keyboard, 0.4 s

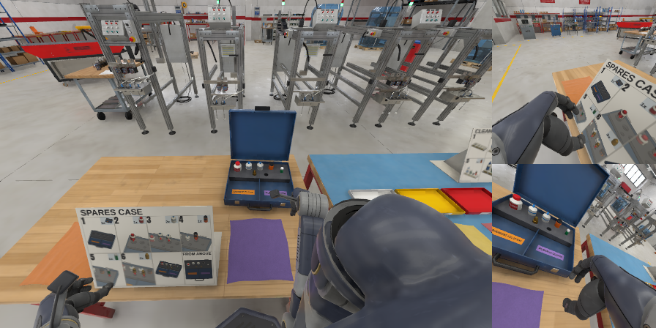R 191 574 374, -4 100 6, 33 -4 94, 37, tips 15 20 124, 24 73 125, 6 73 125, -10 40 66, -21 40 59. L -369 496 97, 3 82 57, 100 0 -5, 39, tips 15 -20 124, 24 -74 126, 6 -74 125, -10 -40 66, -22 -39 59. Base. Head -32 42. Camera 704, 0 67 74, 100 0 0

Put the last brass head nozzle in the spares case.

R> d42 r1 s66 k1 q9 j1
